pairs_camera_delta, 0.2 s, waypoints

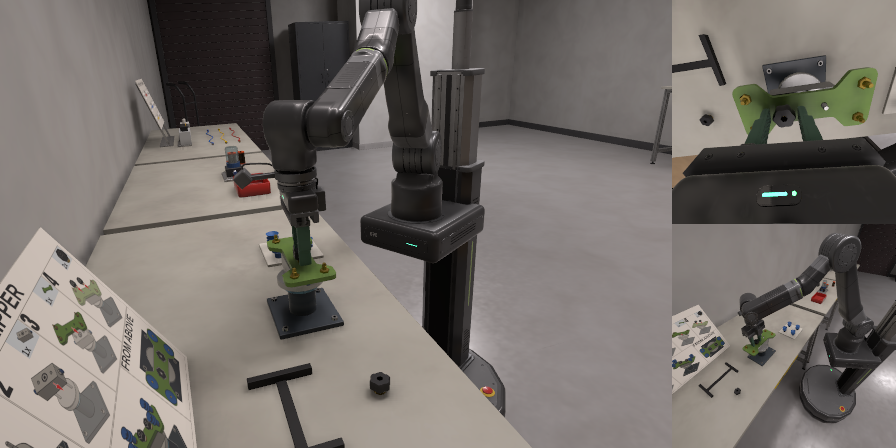R -60 51 785, 5 93 36, -26 -33 91, 39. Base. Camera 1323, -5 -94 -35

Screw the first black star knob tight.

position x=+0 y=-1 z=+0 rotation rx=-0.2 ry=-3.6 rz=-1.4 grip=-25 | base forward=+0 left=+0 turn_left=+0.0
